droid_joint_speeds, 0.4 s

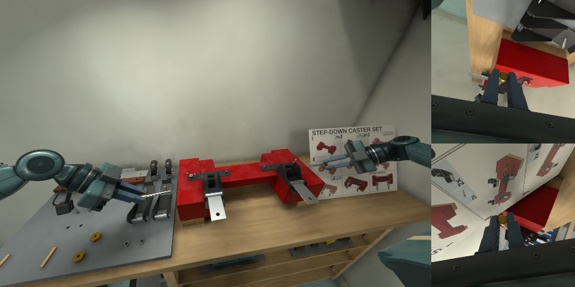R joints 75 85 -89 53 154 -80 36, 431 -576 157, 49 66 -57, -80 9 -59, 14. L joints 80 57 -80 109 115 -59 135, 436 111 184, 1 -70 -71, 100 2 0, 14. Torso joints 433. Base. Head -15 31. Camera 116 -24 525, 83 -23 -52, -27 -96 0

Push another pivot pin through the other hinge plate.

[-0.02, 0.08, 0.00, 0.11, 0.01, 0.03, -0.01, 1.00, 0.00, 0.00, 0.00, 0.00, 0.00, 0.00, 0.00, 1.00, 0.000, 0.000, 0.000, 0.000, 0.00, 0.00]
